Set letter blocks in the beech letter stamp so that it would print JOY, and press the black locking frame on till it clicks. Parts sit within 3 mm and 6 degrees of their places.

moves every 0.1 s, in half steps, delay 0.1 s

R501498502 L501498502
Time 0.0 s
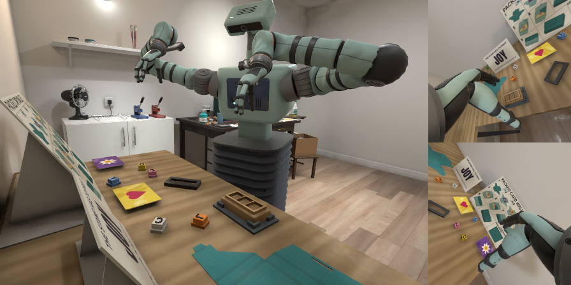C513 R442492459501600500448501414081t513490603i518589604m503589605e418470541 L522511401501600500553500585081t513510603i518411604m503410605e599482386

B500505500
B500518500
R509494498 B500533500
B500542500
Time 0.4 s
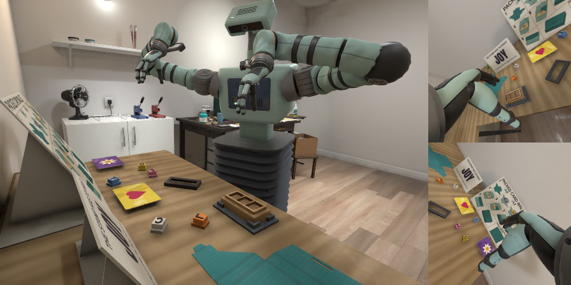C513 R447492456502600500448501414081t513490603i518589604m503589605e424471536 L527511398502600499553500585081t513510603i518411604m503410605e606482382

B500543500
B500536500
B500521500
hold
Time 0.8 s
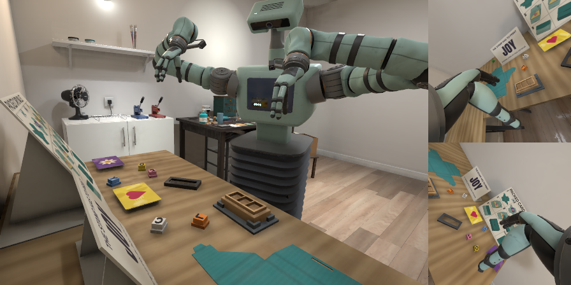C513 R464491445500600501448501414081t513490603i518589604m503589605e437470529 L544512387500600500553500585081t513510603i518411604m503410605e618482374

hold
hold
hold
hold
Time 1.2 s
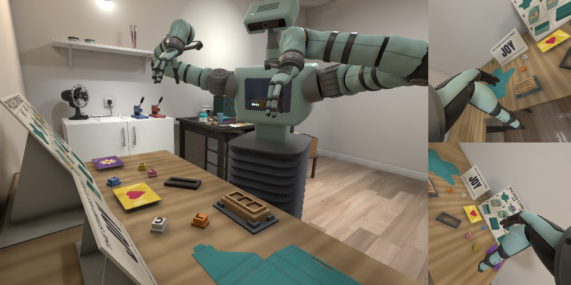C513 R461492447501600500448501414081t513490603i518589604m503589605e437470529 L540511389501600500553500585081t513510603i518411604m503410605e618482374

hold
hold
hold
R495518497500494500500 L515496493500494500500
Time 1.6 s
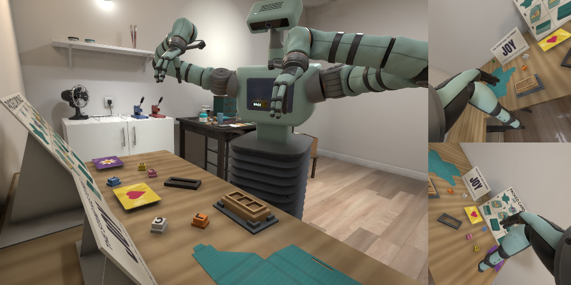C513 R462491447501600500448501414081t513490603i518589604m503589605e437470529 L541511389501600500553500585081t513510603i518411604m503410605e618482374

R493540485500488500500t500502501i500498501m500497500 L537496476500488500500
R493558475500476500500t500505501i500495501m500495500 L557498462500480500500
R491574469500464500500t500507501i500493501m500493500 L570498452500474500500
R485592466498454501500t500507500i500495500m500490500e487590490 L579498445500468500500e577496526
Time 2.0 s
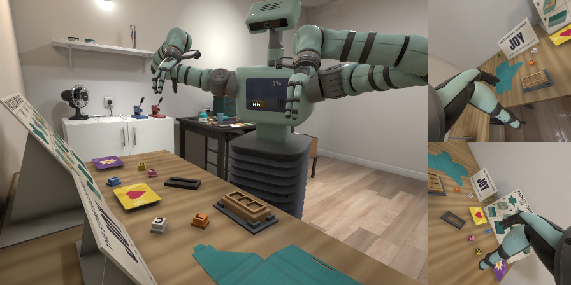C513 R459505441501600501465501406077t513494604i518584605m503585605e436479529 L552511381500600500540499592081t513510603i518411604m503410605e631480377

R482604461498448501500t500508500i500494500m500493500e489616480 L581496441499464498500
R479612458498446501500t500511500i500490500m500491500e497626474 L577496446499466498500
R481614456498444501500t500512500i500488500m500493500e508626468 L568496454499472498500
R481612457498444501500t500512500i500489500m500490500e517616464 L554498465499480498500
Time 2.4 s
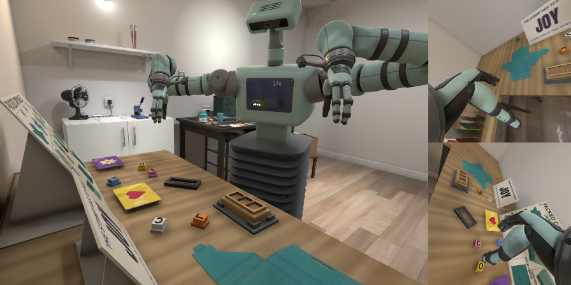C513 R455529432501600501505501400054t513506604i518573605m503574605e435505524 L569511369501600500516500599081t513510603i518411604m503410605e647478384

R482610458498446501500t500503500i500499500m500498500e523600459 L539498475500488500500
R487602464500454500500t501513498i500492499m500494499e523582459 L521498488500494500500
R490586472498462501500t500503500i500496500m500496500
R494566482498476501500m500495500
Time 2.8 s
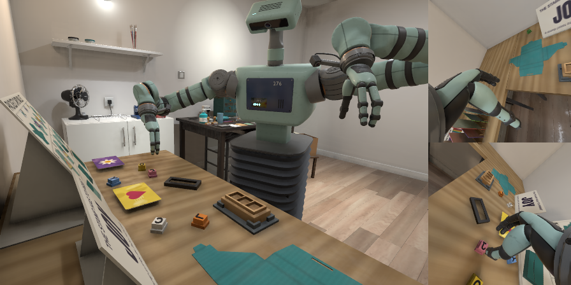C513 R452552424501600501540500408036t513517604i518564605m504567605e440523516 L574511366501600500511500599081t513510603i518411604m503410605e651477387

R498548491t500505500i500496500m500498500 L501496502
R500526497t500499500i500499500m500498500
Ri500501500
R501498502i500502500
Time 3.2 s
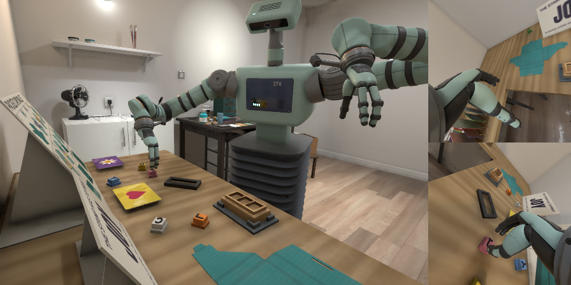C513 R451559422501600501543500410034t513517604i518563605m504564605e442527514 L574511366501600500511500599081t513510603i518411604m503410605e651477387

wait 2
R501498502
hold
R502494503 L502494503
hold
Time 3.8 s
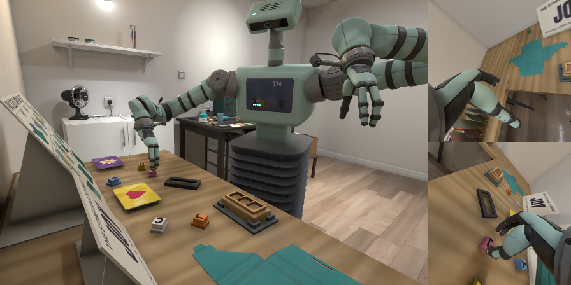C513 R451559422501600501543500410036t513515604i518564605m504564605e442527515 L574511366501600500510500599081t513510603i518411604m503410605e651476388

hold
hold
R500510503500498500500
R497522502
R498522501
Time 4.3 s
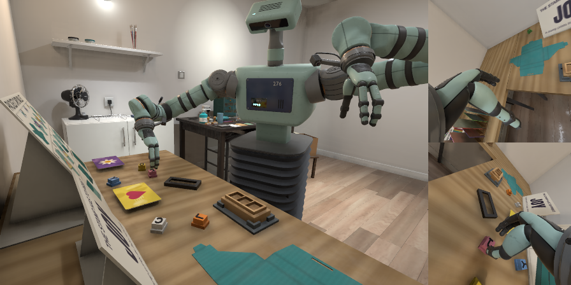C513 R451561423501600501544500410036t513515604i518564605m504564605e442528515 L574511366501600500511500599081t513510603i518411604m503410605e651476388

R498518501t500503500i500497500m500498500
R501512502t500505500i500495500m500495500
R501506502i500495500
R501500502t500504500i500495500m500495500
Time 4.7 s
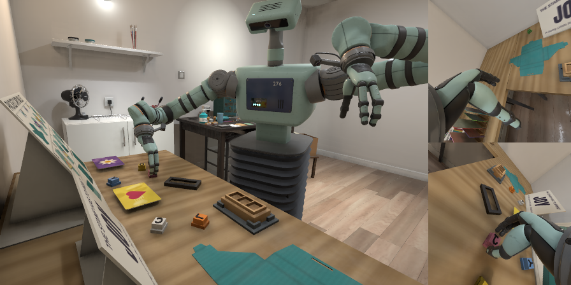C513 R451565422501600501544500410029t513519604i518560605m504560605e443530515 L574511366501600500511500599081t513510603i518411604m503410605e651476388

Rt500503500i500495500m500495500
Rt500503500i500495500m500495500
Rt500503500i500495500m500495500
Rt500499500i500497500m500495500
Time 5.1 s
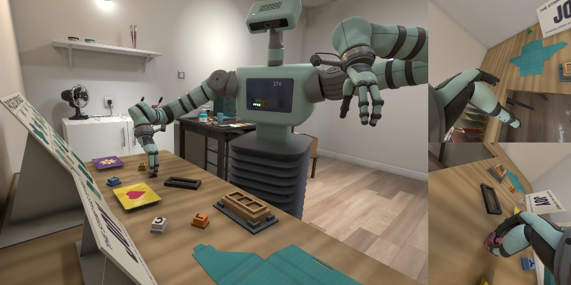C513 R451565422501600501544500410022t513521604i518555605m504555605e443530515 L574511366501600500511500599081t513510603i518411604m503410605e651476388

Rt500503499i500498499m500500499
R501490502t500506499i500498499
R501482502
R501476502t500507499i500497499m500498500
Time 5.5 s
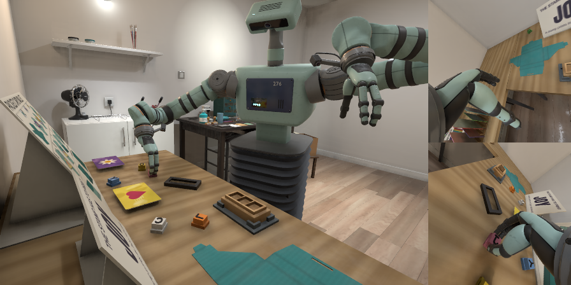C513 R451564422501600501544501410021t513521604i518555605m504556605e443529515 L574511366501600500511500599081t513510603i518411604m503410605e651476388

R501470502i500496499
R501470502t501505499
R501474502
hold
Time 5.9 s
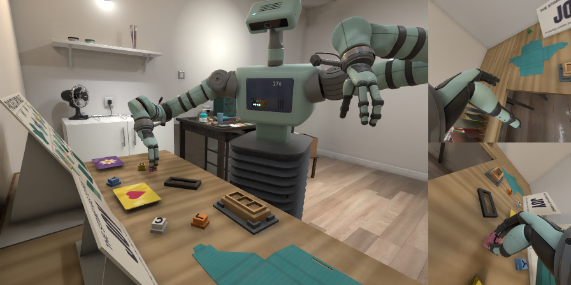C513 R451558422501600501544500410021t513522604i518555605m504555605e441526515 L574511366501600500511500599081t513510603i518411604m503410605e651476388

R501494502
hold
hold
R506476498
R514456492500502500500e495488484
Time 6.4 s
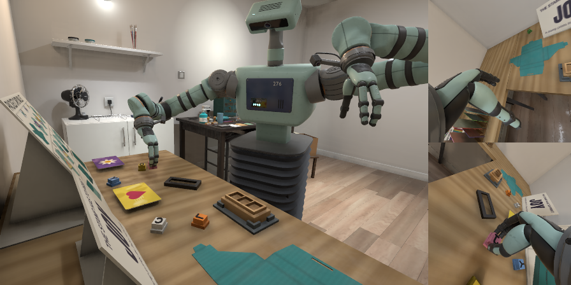C513 R451557422501600501544501410021t513522604i518555605m504555605e441525514 L574511366501600500511500599081t513510603i518411604m503410605e651476388

R533452477498512501500
R554458462500526503500
R573472447501540504500
R584484439499552506500e512510419
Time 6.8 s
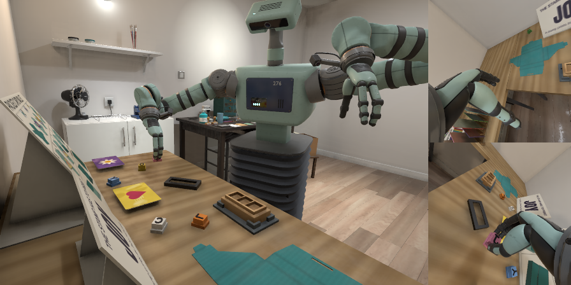C513 R460548416499600501531501405020t513522604i518555605m504555605e440522505 L574511366501600500511500599081t513510603i518411604m503410605e651476388

R590490434497558505500e527520402
R592492432497560505500e539516385
R592494432499558506500e553508374
R592496432501558504500e571504370
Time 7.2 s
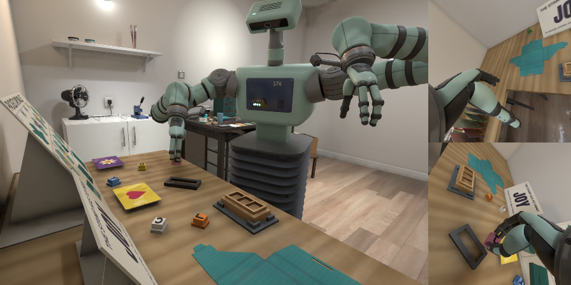C513 R479547401496600502487501401020t513522604i518555605m504555605e448525480 L574511366501600500510500599081t513510603i518411604m503410605e651476388

R592494432501558504500
R592496432501560507500
R590500434502558506500
R587504436504554505500e618470404
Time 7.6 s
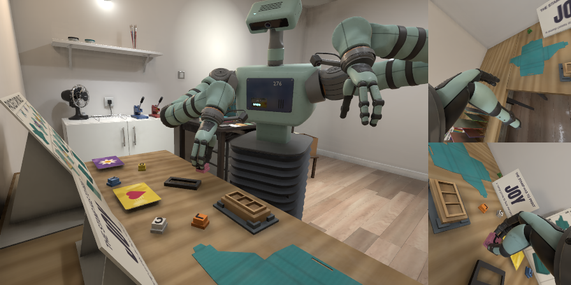C513 R499547385494600506445502417020t513522604i518555605m504555605e470523454 L574511365501600500510500599081t513510603i518411604m503410605e651476388

R577512446504544505500e600452423
R562518459501532504500e579448445
R539524475498518501500e553472471
R520526489e530496489
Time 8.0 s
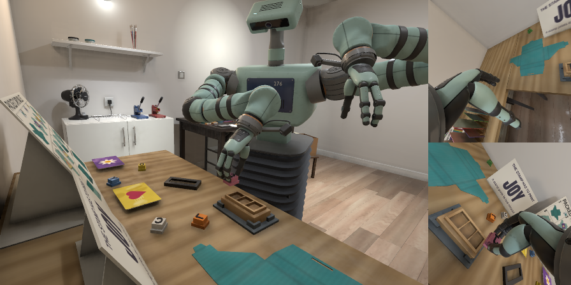C513 R514550374493599510423501437020t513522604i518555605m504555605e488514442 L575511365501600500510500599081t513510603i518411604m503410605e651476387

R507518499
R502506503
hold
hold
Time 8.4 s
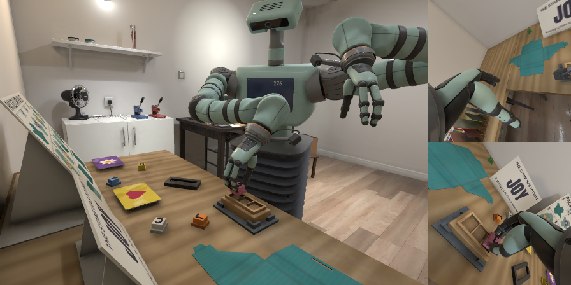C513 R516554373494599510422501437020t513522604i518555605m504555605e490515441 L574511366501600500511500599081t513510603i518411604m503410605e651476388

hold
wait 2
R498496504500502500500
R497498505501502502500
R495500507502500506500
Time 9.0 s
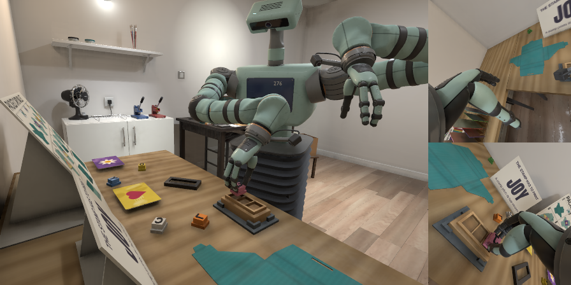C513 R516554373493599510422501438020t513522604i518555605m504555605e490515441 L574511365501600500511500599081t513510603i518411604m503410605e651476388

R494500505502500506500
R495502504
R500504503
R501506504503500500500
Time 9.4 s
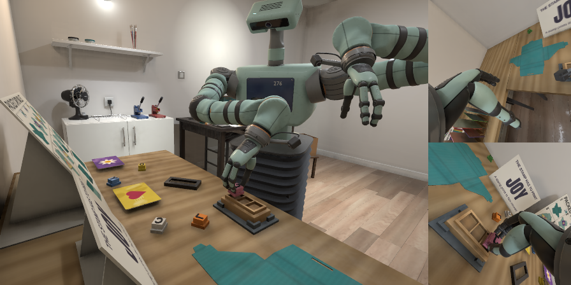C513 R515555373491599511421500438020t513522604i518555605m504555605e490515441 L574511365501600500511500599081t513510603i518411604m503410605e651476388

R501504502
R503500500496500498500
R501498502489500493500
R498500507486500488500
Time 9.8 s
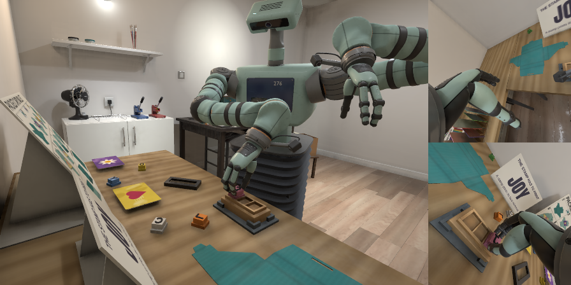C513 R515557373492599510422500438020t513522604i518555605m504555605e490516442 L575511365501600500511500599081t513510603i518411604m503410605e651476388

R495502509486500488500
R496504508491500492500
R497500505t500503500i500498500
R500496503t499500500i500500501m500499500
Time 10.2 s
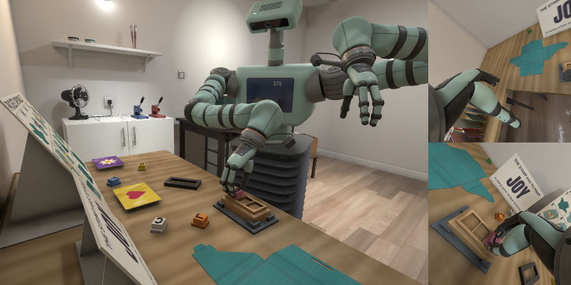C513 R515558373499600502422500438021t513521604i518555605m504555605e485518444 L574511366501600500511500599081t513510603i518411604m503410605e651476388

R500494503t500499500i500501500m500501500
Rt500499500i500502500m500502500
Rt500498500i500503500m500503500
Rt500497500i500503500m500503500
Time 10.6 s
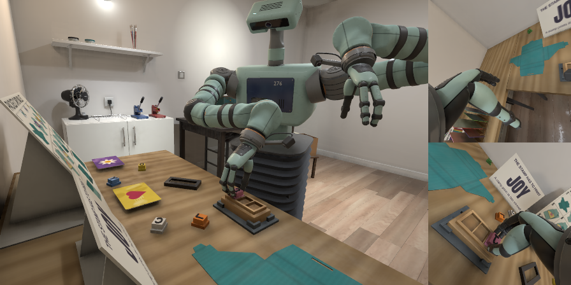C513 R515558373499600502421500438024t513520605i518556606m503556606e485518444 L574511365501600500511500599081t513510603i518411604m503410605e651476388

Rt500494500i500507500m500508500
Rt500496500
hold
R498496504m500501500
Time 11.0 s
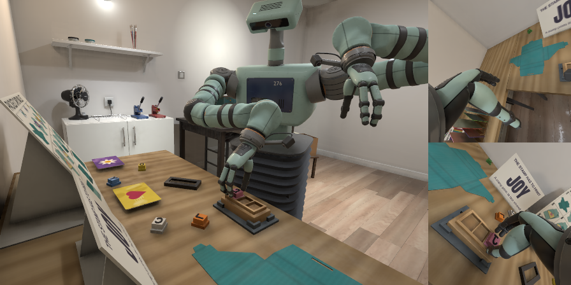C513 R515558373499600502421500438035t513515605i518563606m503564606e485518444 L574511365501600500511500599081t513510603i518411604m503410605e651476388

hold
hold
hold
R486480508
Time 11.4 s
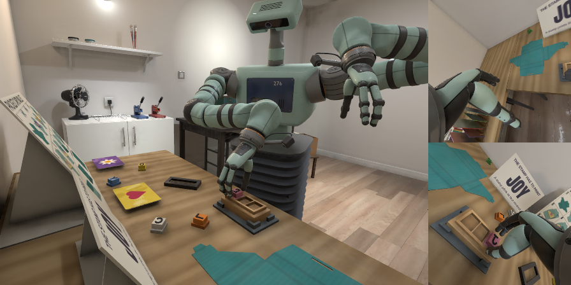C513 R514557373499600502421500438036t513515605i518564606m503564606e485518444 L574511365501600500511500599081t513510603i518411604m503410605e651476388

R470466514498502501500
R446468522500512500500
R424476530500522500500
R405486537500534500500e446496525
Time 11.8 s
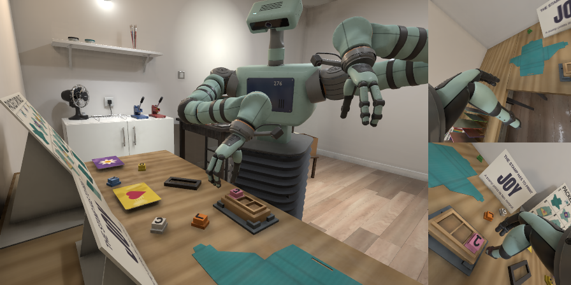C513 R503552377499600502416500445036t513515605i518564606m503564606e477518448 L574511365501600500511500599081t513510603i518411604m503410605e651476388

R391492543500546500500e441488526
R385494545500552500500e433460525
R382494545500554500500e429426523
R382494545500556500500e437410524
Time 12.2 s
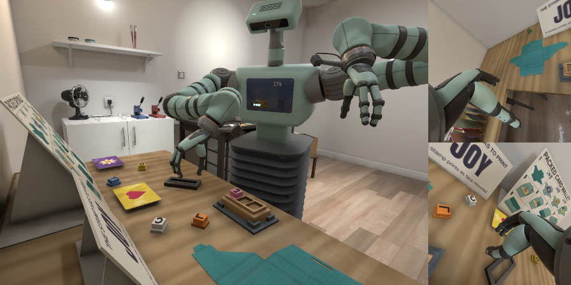C513 R478551386500600501402500479036t513515605i518564606m503564606e462509454 L574511365501600500511500599081t513510603i518411604m503410605e651476388

R382494545500556500500e449404523
R382494545500554500500e464394519
R380496544499554498500e477404516
R381494543497554500500e487434513
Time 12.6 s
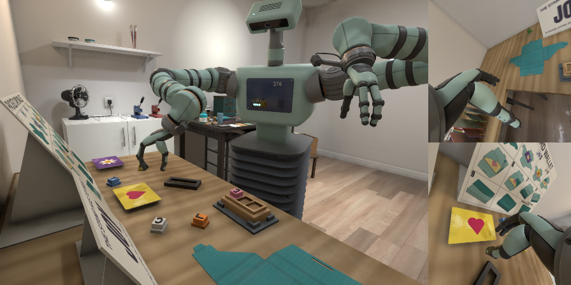C513 R452551396500600500402500521036t513515605i518564606m503564606e452487459 L574511365501600500511500599081t513510603i518411604m503410605e651476388

R387498541500550500500e493466511
R401508535500542500500e497492505
R420518531498532501500
R445526524500518503500
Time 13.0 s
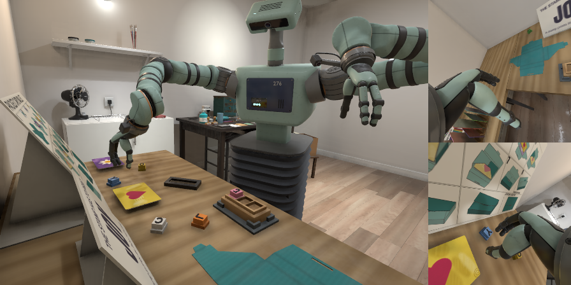C513 R430554403501600499414501552036t513515605i518564606m503564606e450484461 L574511366501600500511500599081t513510603i518411604m503410605e651476388

R470530516501506502500
R486520508500502500500
R495508504
R500500503
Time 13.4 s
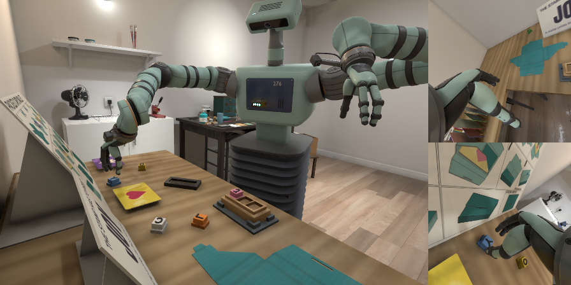C513 R425559405500600499416501555036t513515605i518564606m503564606e450487461 L574511366501600500511500599081t513510603i518411604m503410605e651476388

R501498504
hold
hold
hold
R501510502
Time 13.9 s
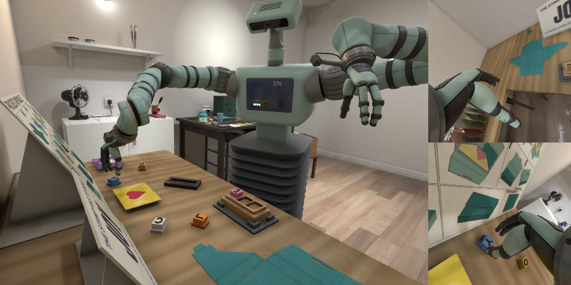C513 R425559405500600499416501554036t513515605i518564606m503564606e450487462 L574511366501600500511500599081t513510603i518411604m503410605e651476388

R501522502500498500500
R501522502
R501518502t500504500i500496500m500496500
R501512502t500506500i500494500m500494500
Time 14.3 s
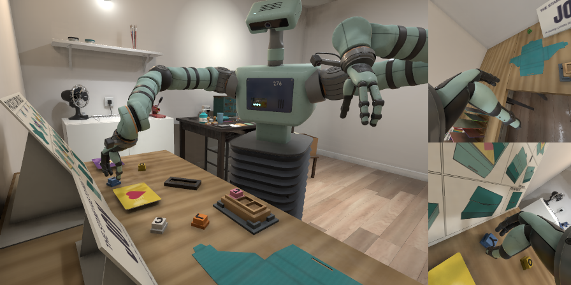C513 R425563405500600500416500554036t513515605i518564606m503564606e451491461 L574511365501600500511500599081t513510603i518411604m503410605e651476388

R500506503i500493500m500494500
Rt500505500i500493500m500494500
Rt500505500i500493500m500494500
Rt500505500i500493500m500494500
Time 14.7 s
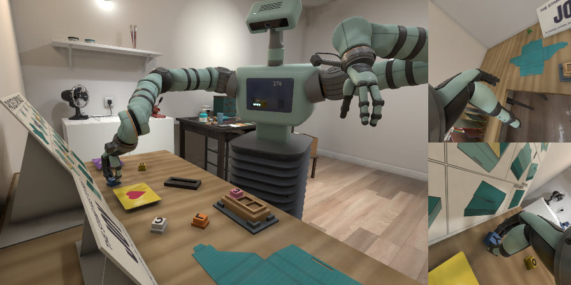C513 R425565405500600499416501554022t513521605i518555606m503556606e451492461 L574511366501600500511500599081t513510603i518411604m503410605e651476388

Rt500500499i500498499
Rt500505499i499496499m500499499
Rt500508498i499496498
R501492504t500509498i500495499m500499499
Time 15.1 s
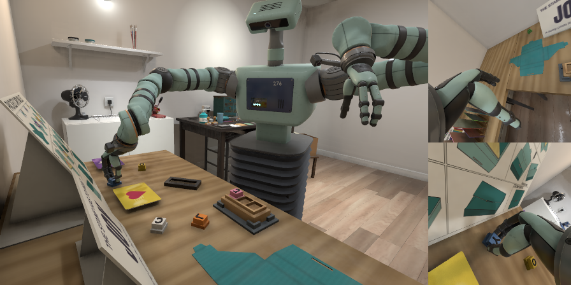C513 R425565405500600499416501554020t513521605i518553606m503554606e451492461 L574511366501600500511500599081t513510603i518411604m503410605e651476388

R501482504m500498499
R501474502t501507499m500497499
R501470502
R500470503
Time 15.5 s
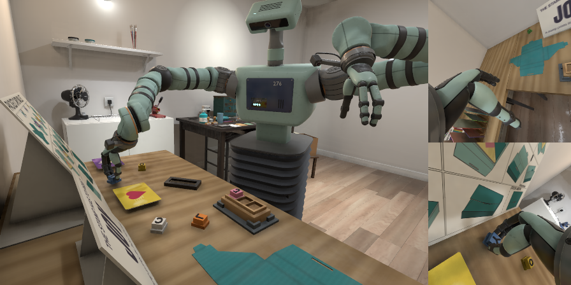C513 R425561405500600499416501554019t513522605i518553606m503554606e450489461 L574511366501600500511500599081t513510603i518411604m503410605e651476388

R500476503
R500484503
hold
hold
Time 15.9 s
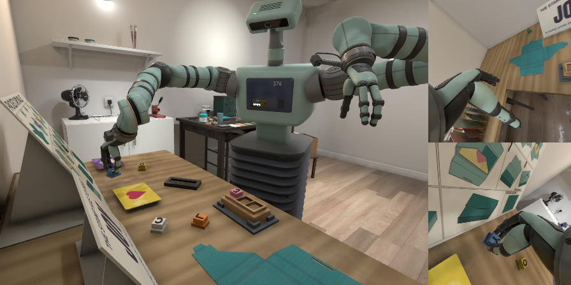C513 R425558405500600499416501554019t513522605i518553606m503554605e450487462 L574511366501600500511500599081t513510603i518411604m503410605e651476388

hold
R507478499
R516458495500498500500
R537452489500486500500
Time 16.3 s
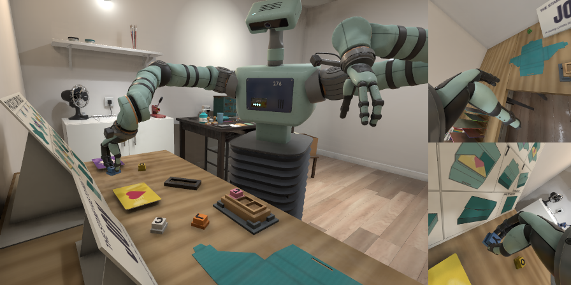C513 R427554404500600499415501553019t513522605i518553606m503554605e450484462 L574511365501600500511500599081t513510603i518411604m503410605e651476388

R558456480500470500500
R566470473502456499500
R564482472504446499500
R564490472503442500500
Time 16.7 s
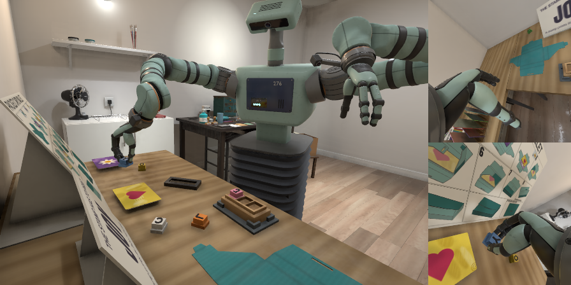C513 R440547398500600501403500524019t513522605i518553606m503554605e450479462 L574511366501600500511500599081t513510603i518411604m503410605e651476388

R566494473502442499500
R567498475502444499500
R567498475502444499500
R566498473502442499500
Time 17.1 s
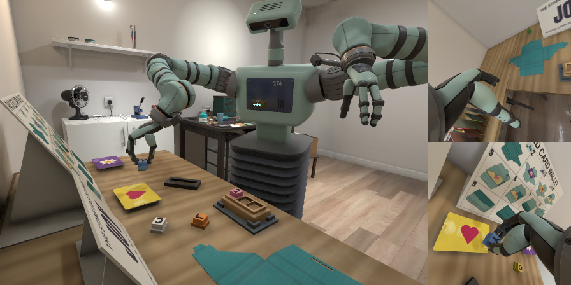C513 R457547391499600503403500474019t513522605i518553606m503554605e451480461 L574511366501600500511500599081t513510603i518411604m503410605e651476388

R566498473502442499500
R566498473500442500500
R564498475500442500500
R564496475500442500500
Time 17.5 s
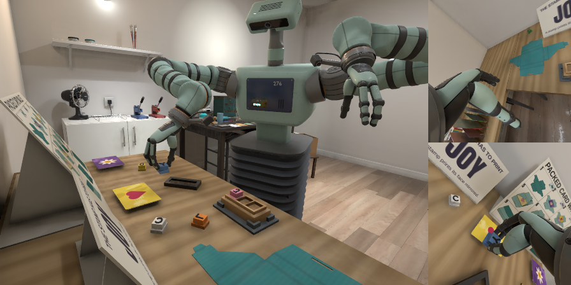C513 R470547385497600504421500439019t513522605i518553606m503554605e451483460 L574511365501600500511500599081t513510603i518411604m503410605e651476388

R564496475500442500500
R567498475501442502500
R567498475501442502500
R567498475500442500500
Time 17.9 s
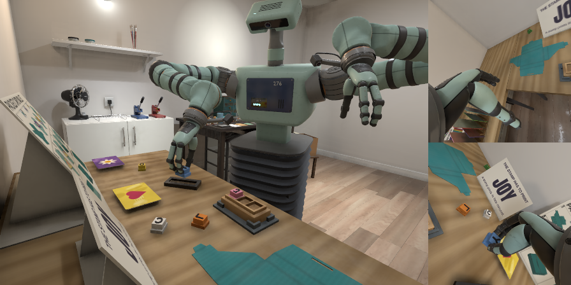C513 R485547379494600503455500410019t513522605i518553606m503554605e454486457 L574511365501600500511500599081t513510603i518411604m503410605e651476388

R566496473500442500500
R566496473500442500500
R564498475500442500500
R565500476500442500500
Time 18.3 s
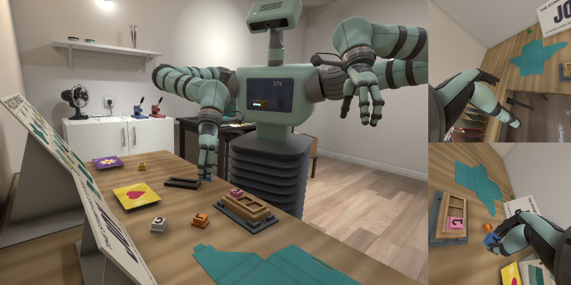C513 R500546373492600501499501400019t513522605i518553606m503554605e457490454 L574511365501600500511500599081t513510603i518411604m503410605e651476388

R565500476497442500500e527512476
R564502475497442500500
R563504473500444500500
R564512475500452500500
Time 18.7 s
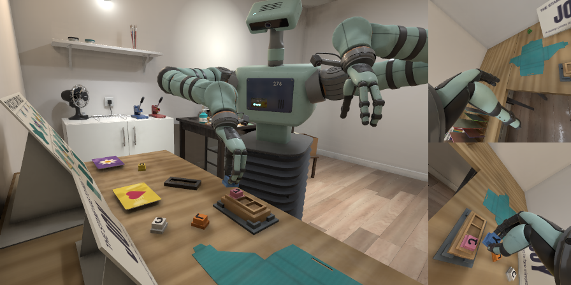C513 R515547366491600497542501409019t513522605i518553606m503554605e465492448 L574511365501600500510500599081t513510603i518411604m503410605e651476388

R561518477497464500500
R542524485497480500500
R522524493499492498500
R510516500
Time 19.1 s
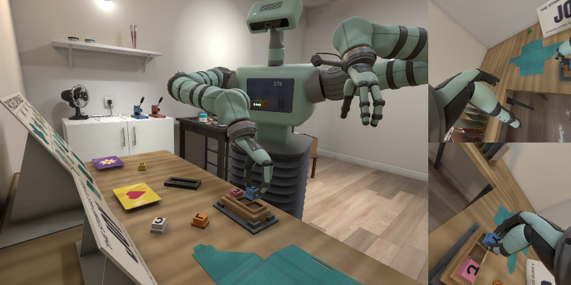C513 R525553362492600495558500419019t513522605i518553606m503554605e473498444 L575511365501600500510500599081t513510603i518411604m503410605e651476388

hold
R500498503
R500498503
R500498503
